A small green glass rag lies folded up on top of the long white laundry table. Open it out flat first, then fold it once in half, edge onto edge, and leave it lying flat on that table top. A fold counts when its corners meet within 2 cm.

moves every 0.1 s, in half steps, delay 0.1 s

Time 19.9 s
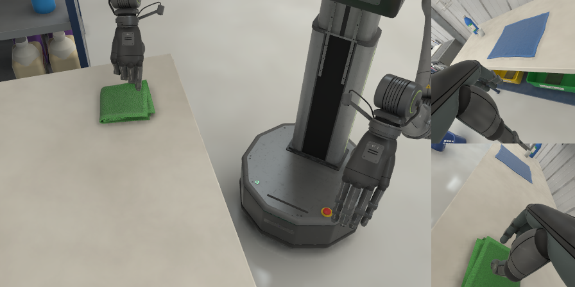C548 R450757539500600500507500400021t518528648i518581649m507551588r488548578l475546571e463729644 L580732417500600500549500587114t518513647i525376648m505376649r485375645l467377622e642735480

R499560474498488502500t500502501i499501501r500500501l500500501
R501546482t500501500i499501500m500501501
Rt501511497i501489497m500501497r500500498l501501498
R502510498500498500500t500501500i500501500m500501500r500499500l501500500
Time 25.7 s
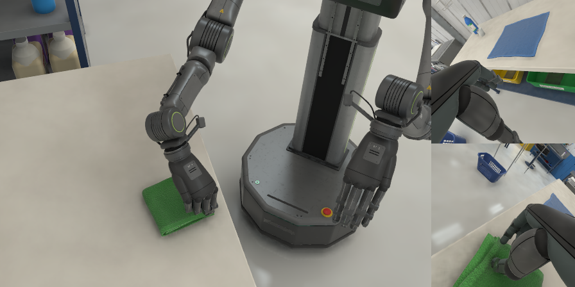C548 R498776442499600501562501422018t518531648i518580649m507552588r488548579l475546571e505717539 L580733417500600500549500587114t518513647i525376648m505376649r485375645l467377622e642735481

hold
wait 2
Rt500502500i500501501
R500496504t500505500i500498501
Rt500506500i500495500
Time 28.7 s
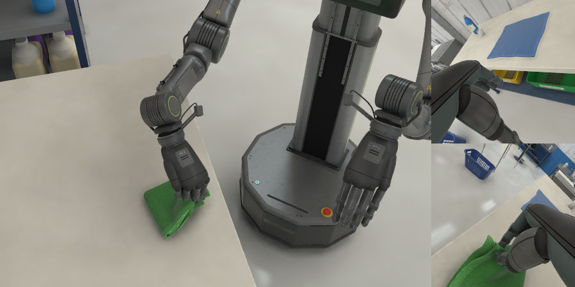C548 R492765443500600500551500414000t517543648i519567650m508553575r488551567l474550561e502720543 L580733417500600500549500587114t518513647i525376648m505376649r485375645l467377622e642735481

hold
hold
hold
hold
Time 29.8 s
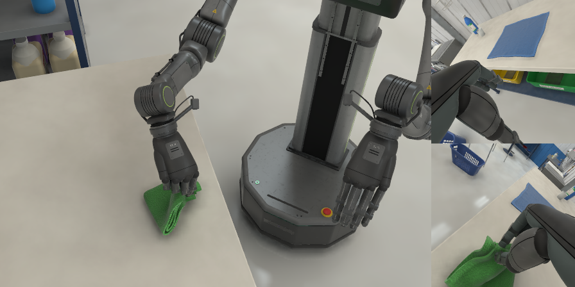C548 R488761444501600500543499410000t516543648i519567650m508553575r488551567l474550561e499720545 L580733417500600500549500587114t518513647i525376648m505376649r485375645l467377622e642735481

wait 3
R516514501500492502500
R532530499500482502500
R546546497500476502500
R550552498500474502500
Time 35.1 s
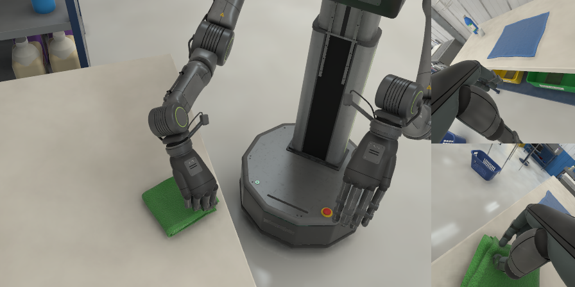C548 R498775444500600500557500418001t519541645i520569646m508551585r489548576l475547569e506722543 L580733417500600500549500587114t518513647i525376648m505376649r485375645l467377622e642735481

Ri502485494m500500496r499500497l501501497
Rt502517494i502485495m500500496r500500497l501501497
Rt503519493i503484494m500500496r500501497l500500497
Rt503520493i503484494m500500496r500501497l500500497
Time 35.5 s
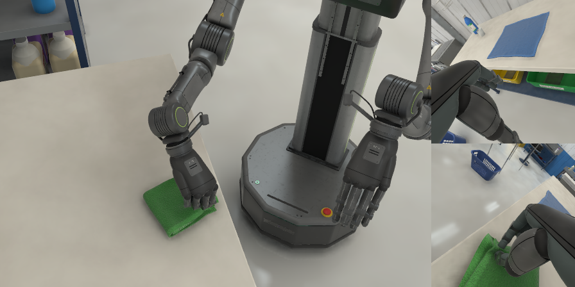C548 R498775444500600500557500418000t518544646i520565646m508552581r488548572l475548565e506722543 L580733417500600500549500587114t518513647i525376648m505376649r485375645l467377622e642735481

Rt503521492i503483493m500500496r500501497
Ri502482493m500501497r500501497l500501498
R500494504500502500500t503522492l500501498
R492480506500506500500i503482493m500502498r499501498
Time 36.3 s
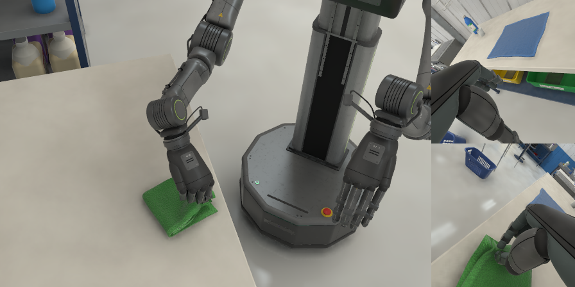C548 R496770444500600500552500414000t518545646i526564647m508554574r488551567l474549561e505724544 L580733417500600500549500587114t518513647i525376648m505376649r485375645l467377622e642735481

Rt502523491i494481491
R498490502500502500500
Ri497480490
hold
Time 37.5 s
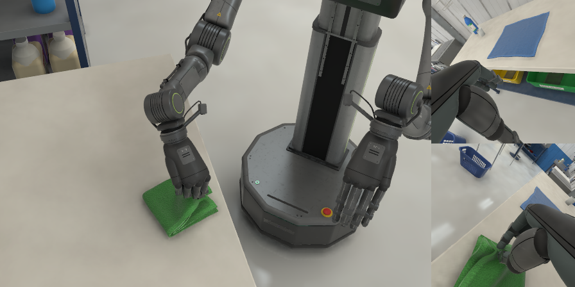C548 R494766444500600500549500413000t512548646i521564648m508554574r488551566l474549561e503723545 L580733417500600500549500587114t518513647i525376648m505377649r485375645l467377622e642735481

Rt509524491 Li494500500m502567456r502571468l506557500
Lm503549447r503562444l508572468
Li497500500m502519463r502531442l505548446
Lm501504485r501506467l502515454
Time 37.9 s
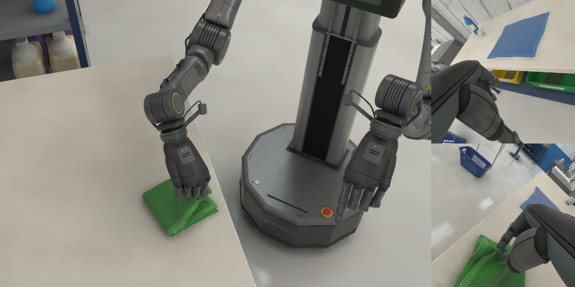C548 R494766444500600500549500413000t512548646i521564648m508554574r488551566l474549561e503723545 L580733417500600500549500587083t518513647i519377648m507447601r488451600l474449606e642735481

Ri504476489 Lm500501493l500500479
Lm500500495l501500497
L490498508498508498500t500497501i500507501l501500497
R500496504502502498500t510524490 L470502515494522494500t500494501i500511501
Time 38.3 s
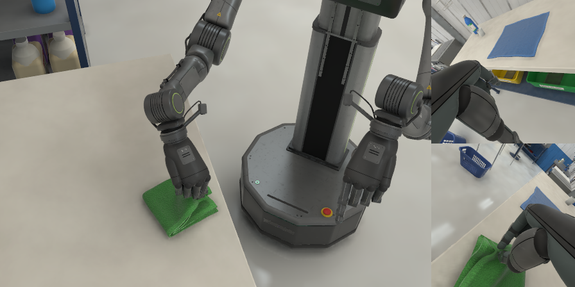C548 R494766444500600500549500413000t511548646i519564648m508554574r488551566l474549561e503723545 L580733417500600500550500587082t518513647i518377648m507448589r488452579l474454574e642735481

R498496504502504496500 L449504524490536488500t500491501i500512501
R498496502504504494500 L435508532488546486500t500490500i500510500
R498496502504504492500 L431508536486552486500t500490500i500510500
R498496502504506492500 L429508536484554485500t500490500i500510500
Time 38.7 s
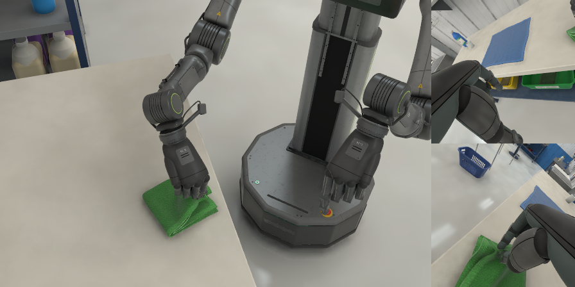C548 R494766444503600501547500412000t511548646i519564648m508554574r488551566l474549561e503723545 L572734420506600495566500575063t518501648i518392649m507448589r488453579l475454571e636735483

R498496504504506492500 L431508536484554487500t500490500i500510500
R500494504502506492500 L431510536484554489500t500489500i500510500
R500494504502504492500 L433510538482552491500t500489500i500511500
R500496502502504492500 L433510538482552491500t500490500i500511500
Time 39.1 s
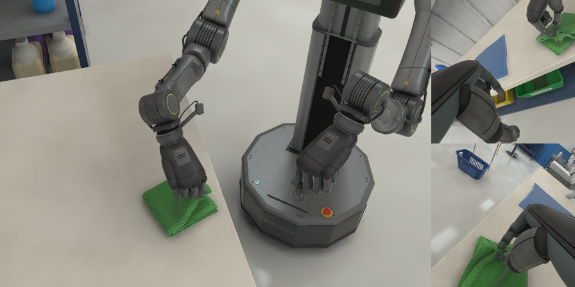C548 R494766444507600504544500410000t511548646i519564648m508554574r488551566l474549561e502721544 L561736425510598483586500551043t518488648i518406649m507448589r488453579l475454571e627737488

R498496502504504494500 L433510538480552493500t500490500i500511500
R498496502504506494500 L433510536480554493500t500490500i500505500
R500496502504506492500 L437512536480554495500t500490500i500504500
R500496502502506492500 L439512536480554497500t500496499i500507499m500500499r500500499l500500499
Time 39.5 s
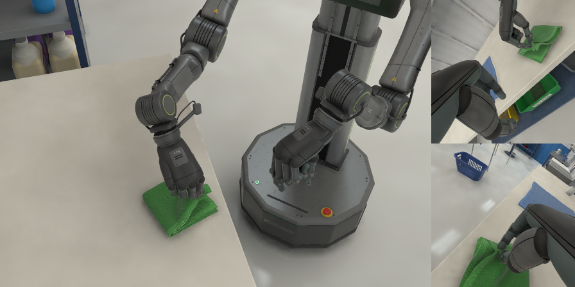C548 R493765444511599506542500409000t511548646i519564648m508554574r488551566l474549561e501719543 L549738430507595469597500523025t518475648i518416649m507448589r488453579l475454571e619738493

R500494502502504492500 L443516538480552499500t500501500i500501500m500500499
R500496504502504492500 L445518538478552501500t500499500i499500500m500499500
R500496502502506492500 L449522540478552503500t500495499i500504499m500499500
R500496502504506492500 L455524541478552505500t501485497i502514497m500500497r500499497l501499498
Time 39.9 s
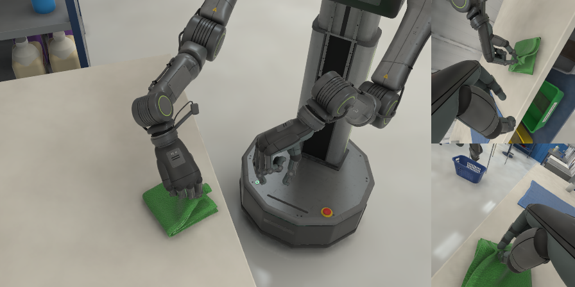C548 R493765444516598507540500408000t511548646i519564648m508554574r488551566l474549561e500717542 L539740436497590457600500493021t518472648i518419649m507448588r488453578l474454570e614740499

R498494502504506492500 L459526543478554507500t500499500i500499500m500500501r500500501l501500501
R500494502504506492500 L463530543478552507500r500500501
R500496504502506492500 L463532543480552509500m500500502
R500496504502506492500 L463532543480552509500
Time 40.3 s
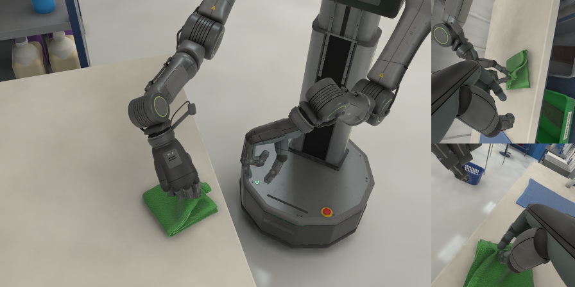C548 R493765444521597509536500407000t511548646i519564648m508554574r488551566l474549561e498716542 L531745442480584449593500463017t518469648i519420649m507448589r488452578l475454571e613743505

R500496504502506492500 L465534541480552511500
R500496502502506492500 L467532541482552513500
R502496502502506492500 L467534539483552515500
R500496504502504492500 L467534539483552517500
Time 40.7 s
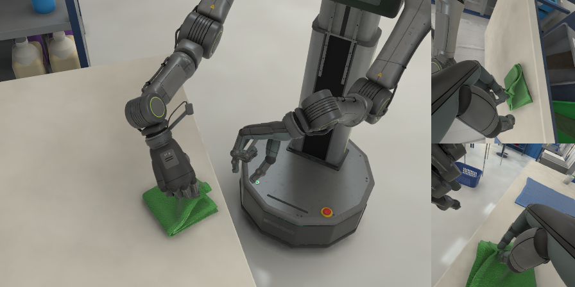C548 R493765444526596509533500406000t511548646i519564648m508554574r488551566l474549561e497715542 L524750449460576449578499437019t518470648i518419649m508448589r488452578l475454571e613746510

R500494504502504490500 L465532537485552518500
R500494504502506490500 L467532537487552518500
L473526531489544516500
R502496504502504496500 L483516519
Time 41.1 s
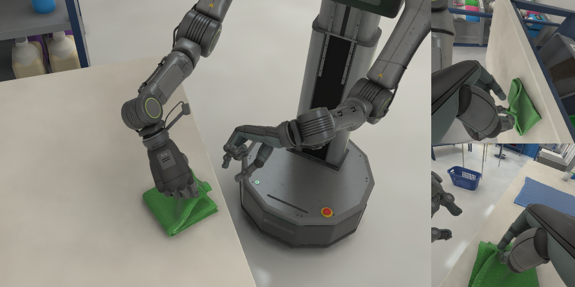C548 R493764444531594510531500405000t511548646i519564648m508554574r488551566l474549561e496713541 L517756455439567458556500417019t518470648i518419649m508448589r488452578l475454571e614747510

hold
hold
hold
hold
hold
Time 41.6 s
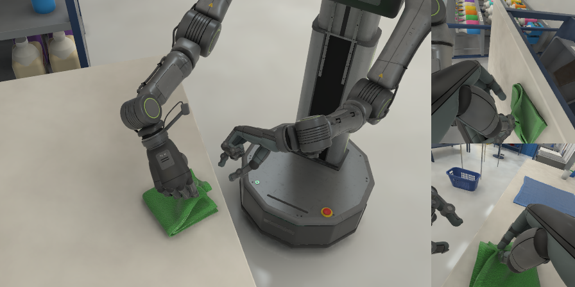C548 R493764444533594510529500404000t511548646i519564648m508554574r488551566l474549561e496713541 L515757457434564462549500413019t518470648i518419649m508448589r488452578l475454571e614747510

hold
L504496502
L504496504
R506496504
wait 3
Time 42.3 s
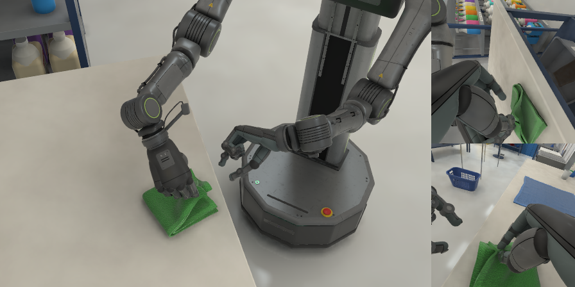C548 R493764444533594510529500404000t511548646i519564648m508554574r488551566l474549561e496713541 L515757457434564462549500413019t518470648i518419649m508448589r488452578l475454571e615747510

L498500498516490501500t500499500
L496502496530480501500t500495500i500503500
L494504492542472503500
R502498502 L494506492548470504500i500503500
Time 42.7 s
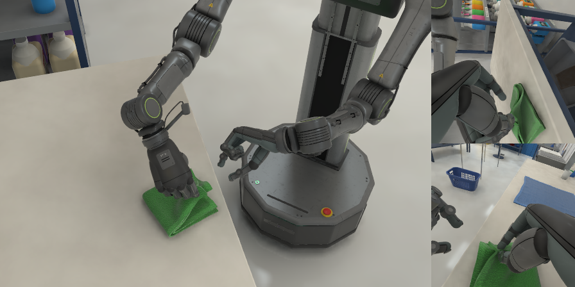C548 R493764444533594510529500404000t511548646i519564648m508554574r488551566l474549561e496713541 L514758457436568464555508417015t518467648i518420649m508448588r488452578l475454571e615747509

L494506492548470508500
L494506492548472510500t501491498i501509498m500500498r500499498l500500498
L496506492548474514500t500499500i499501500m499500500r500499500l500500499
L496508492548474516500t500497499i500503499m500500499
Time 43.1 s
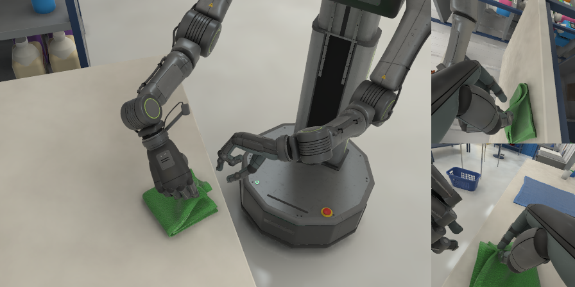C548 R493764444533594510529500404000t511548646i519564648m508554574r488551566l474549561e496713541 L513759455439574474567532433006t519461647i519427648m508448587r488452577l475454570e616747508

L496508492545476517500t500491498i501509498m500500497r500500497l500499498
L498510492543476521500t500502501i500499501m500500501r500501501l500500501
L498510492541478523500t500498500i500501500m500501500r500500499l501500500
L498512492539480525500t499508502i498493502m500500502r500500502l501500502
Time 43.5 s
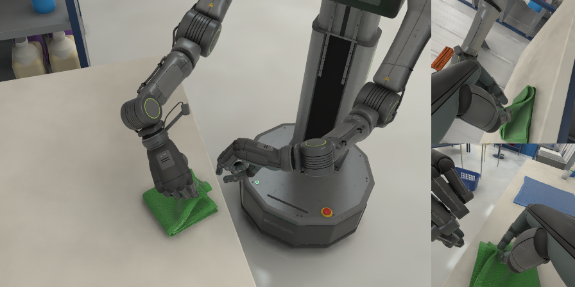C548 R493764444533594510529500404000t511548646i519564648m508554574r488551566l474549561e496713541 L512761454434573485570554454003t518459647i519428648m507448587r488452577l474453570e619748508

R504496504 L498512492535482529500i499496501m500500501
L498512494533482531500l500500501
L498514496531484533500t500502500
L496512496529484535500
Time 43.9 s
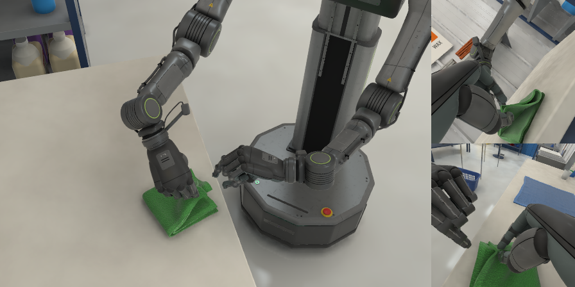C548 R493764444533594510529500404000t511548646i519564648m508554574r488551566l474549561e496713541 L511763453424564492564573474010t517464648i518425649m507448588r488452579l475453571e623751510

L486512494525486533500
L476512491519488527500
L466508491511492518500
L460504491
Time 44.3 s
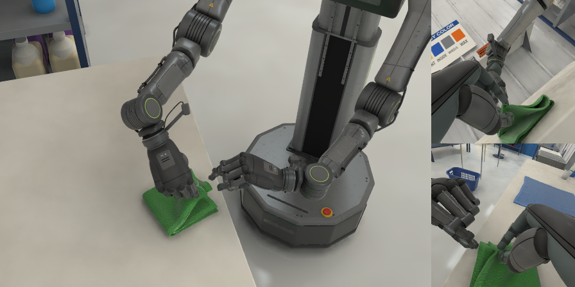C548 R493764444533594510529500404000t511548646i519564648m508554574r488551566l474549561e496713541 L508764452414551494551585490011t518465648i518424649m507448588r488452579l475453571e622751511

L458500493
L460498495
L474498497
hold
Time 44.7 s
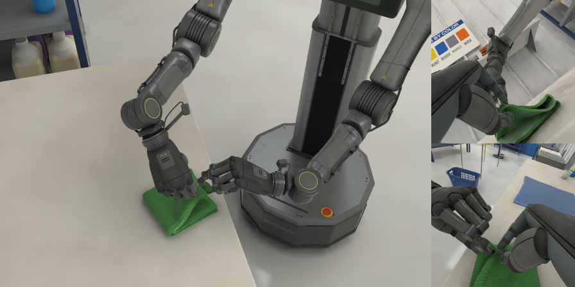C548 R493764444533594510529500404000t511548646i519564648m508554574r488551566l474549561e496713541 L501765450413548494549587491011t518465648i518424649m507448588r488452579l475453571e617747508

L498496502
hold
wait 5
L504496504t500496500i500504500
L506494504t500495500i500505500
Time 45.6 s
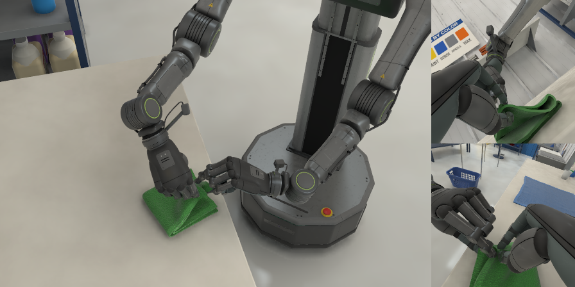C548 R493764444533594510529500404000t511548646i519564648m508554574r488551566l474549561e496713541 L499765450413549494549587491011t518465648i518424649m507448588r488452579l475453571e615746507

Lt500495500i500506500
Lt500496500i501506500
Lt500496500i501506500
Lt500496500i501506500
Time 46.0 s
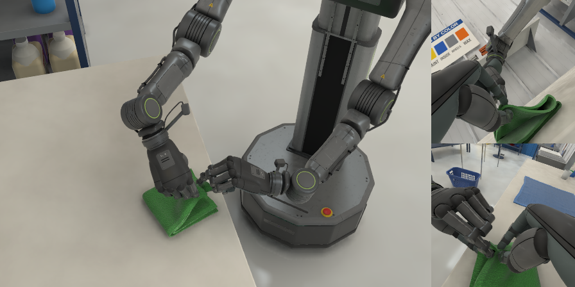C548 R493764444533594510529500404000t511548646i519564648m508554574r488551566l474549561e496713541 L500765450413549494549587491002t518459648i519431650m507448588r488452579l475453571e616746508

Lt500496500i501506500
Lt500496500i501506499
Lt500495500i501507498
Lt500494499
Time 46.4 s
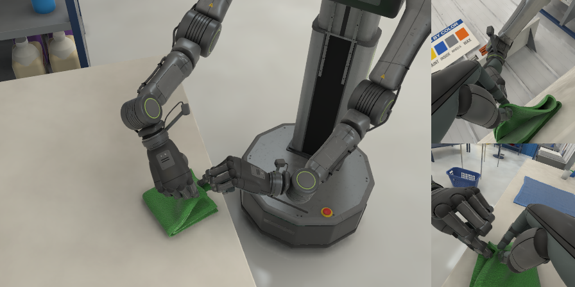C548 R493764444533594510529500404000t511548646i519564648m508554574r488551566l474549561e496713541 L500765450413549494549587491000t518456648i520437650m507448588r488452579l475453571e616746508

Lt500497499i500503499
Lt501487495i502514495m500500498r500500498l500500498
Lt502477491i504524490m500500496r500500496l501500497
Lt504470487i506530486
Lt503470487m500500496r500500497l501499497
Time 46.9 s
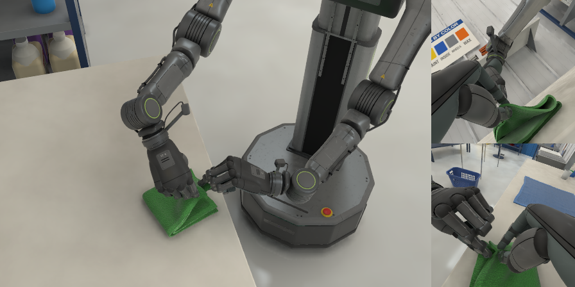C548 R493764444533594510529500404000t511548646i519564648m508554574r488551566l474549561e496713541 L500765450413549494549587491000t518455648i520438650m507448585r488452576l475453569e616746508

Lm500500496r500500497l501499497
R500492504 L504500502m500500496r500500497l501499497
R498486504 L504506502500500498500m500500496r500499497l500500497
R494478504500502500500 L506512502500500496500m500500496r500499497l500500497
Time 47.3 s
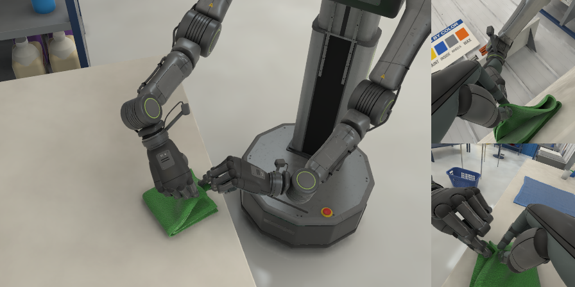C548 R493764444533594510529500404000t511548646i519564648m508554574r488551566l474549561e496713541 L500765450413549494549587491000t518455648i520438650m507448580r488452572l475452565e616746508

R492474502500504500500 L506516502m500500497r500499497
R490472502 L508518504500500496500m500499497r500499497l500499498
R490472502500504500500 L508518504500500496500l500499498
R494476504 L506512502m500499498r499499498
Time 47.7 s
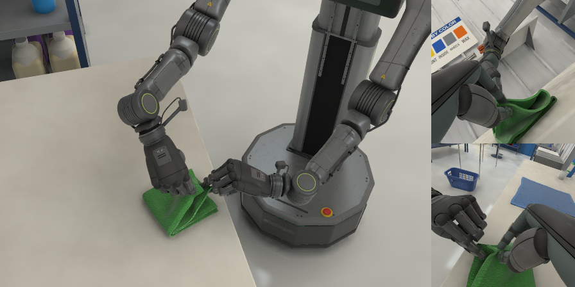C548 R491760444533594510528500404000t511548646i519564648m508554574r488551566l474549561e495712541 L501768450414551494551586491000t518455648i520438650m507447576r489451568l475452562e616746507

R498484504 L504506502m500499499r499499498l500499499
L502500502498500498500r499498499
hold
hold
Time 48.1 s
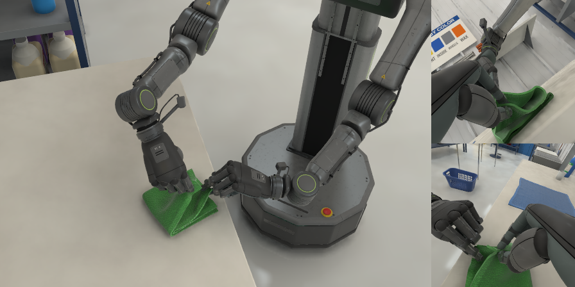C548 R490758444533594509527500404000t511548646i519564648m508554574r488551566l474549561e494711541 L501770450415552494552585491000t518455648i520438650m507446575r488449567l474450561e616746507

hold
R492476498492508502500 L502472494502496498500
R482456491482518503500 L503448484502492494500
R474436489474526505500 L503422476504490492500
